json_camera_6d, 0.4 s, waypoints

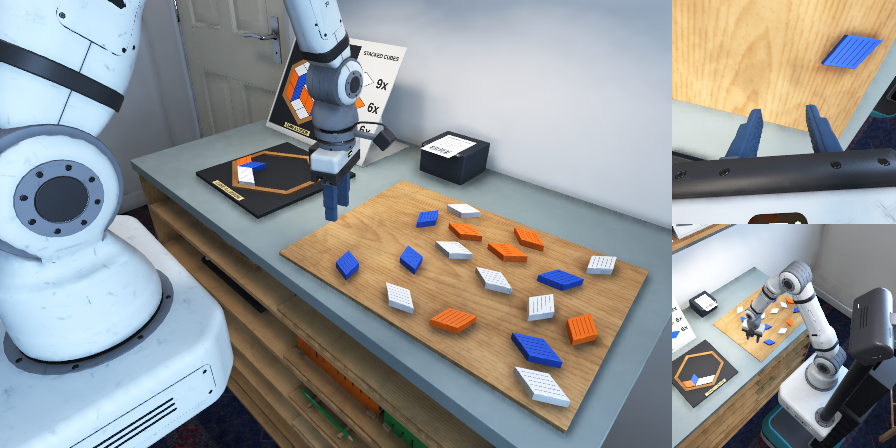R 3 -32 767, 2 83 55, -38 51 -77, 45. Base. Camera 466, -2 -84 -54
{"arm": {"position": [0.003, -0.032, 0.767], "rotation": [0.924, 0.197, -0.329, -0.383, 0.514, -0.768], "gripper": 0.045}, "base": [0.000, 0.000, 0.000]}

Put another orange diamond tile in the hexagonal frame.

{"arm": {"position": [0.098, 0.039, 0.656], "rotation": [0.907, 0.218, -0.360, -0.420, 0.497, -0.759], "gripper": 0.045}, "base": [0.000, 0.000, 0.000]}
